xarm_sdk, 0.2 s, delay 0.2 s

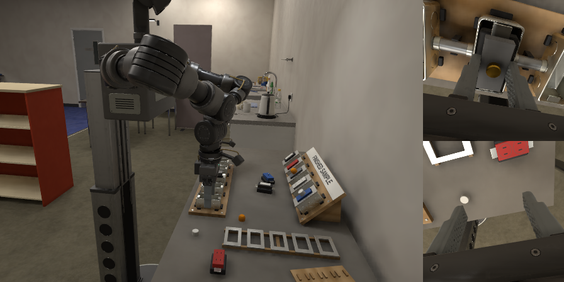R 387 -363 207, 0 0 -100, 2 -100 0, 70. L 341 134 83, 6 0 -100, 2 -100 0, 32. Base. Camera 500 -1132 619, -14 95 -29, 99 15 2
right.set_servo_cartesian([387.0, -363.5, 206.9, -179.8, -0.1, 1.2])
right.set_gripper_position(544)
left.set_servo_cartesian([340.5, 133.6, 82.8, -180.0, -3.7, 1.0])
left.set_gripper_position(248)
base.move(0.0, 0.0, 0.0)

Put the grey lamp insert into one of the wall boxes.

right.set_servo_cartesian([386.8, -363.6, 206.9, -179.8, -0.1, 1.1])
left.set_servo_cartesian([338.3, 134.0, 80.2, -179.9, -3.6, 0.9])
left.set_gripper_position(166)
base.move(0.1, 0.0, 0.0)
